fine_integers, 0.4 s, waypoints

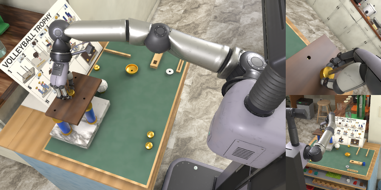R 597 20 207, -7 -1 -100, -6 100 -1, 20, tips 13 23 104, 20 55 105, 5 55 105, -9 37 47. Base. Camera 207 372 866, 19 -53 -83, -94 -33 -1
59687,1984,20667,877,-30665,186,1990,1280,2274,10411,2050,5545,10502,482,5503,10504,-863,3654,4708,0,0,0

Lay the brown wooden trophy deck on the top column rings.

59677,1969,20515,752,-30588,235,487,1560,5091,9300,1757,3932,9903,415,4024,9817,-862,3662,4711,-2,10,3
